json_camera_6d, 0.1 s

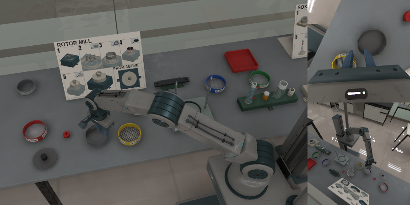R -224 128 1365, 0 63 78, -81 -46 37, 30. Base. Camera 1238, 0 -62 -78
{"arm": {"position": [-0.224, 0.128, 1.365], "rotation": [-0.586, 0.629, -0.511, -0.810, -0.458, 0.366], "gripper": 0.030}, "base": [0.000, 0.000, 0.000]}

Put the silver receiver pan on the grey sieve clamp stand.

{"arm": {"position": [-0.224, 0.130, 1.367], "rotation": [-0.583, 0.630, -0.513, -0.813, -0.456, 0.363], "gripper": 0.030}, "base": [0.000, 0.000, 0.000]}
